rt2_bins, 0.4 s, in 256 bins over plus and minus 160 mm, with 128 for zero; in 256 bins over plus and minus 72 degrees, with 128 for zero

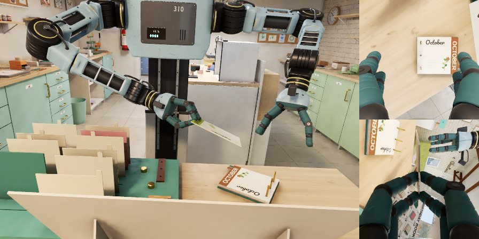R 362 98 196, 44 87 -24, -16 34 93, 0, tips 19 -6 129, 19 6 130, -19 5 130, -19 -6 130. L 426 348 180, 36 -23 -91, -54 -84 0, 112, tips 18 66 131, 19 -66 131, -19 -66 131, -19 66 131. Base. Camera 1062 40 441, -94 2 -33, 0 100 4

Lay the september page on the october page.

0 119 176 85 143 139 110 255 128 128 128 128 128 128 128 128 127 128 127 128 128 128 128 128 128 128 0 128 128 128 128 128 128 128 128 128 128 128 128 128 128 128
